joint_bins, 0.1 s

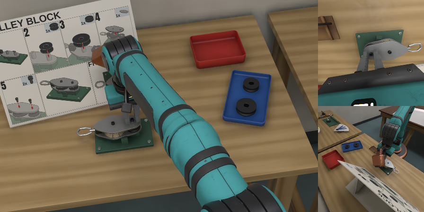R joints 48 11 91 0 78 8, 534 -528 914, 0 1 -100, 83 55 1, 16. Base. Camera 154 231 1877, 25 -63 -74, -95 -30 -6

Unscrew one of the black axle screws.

128 128 128 128 128 169 38 128 128 128
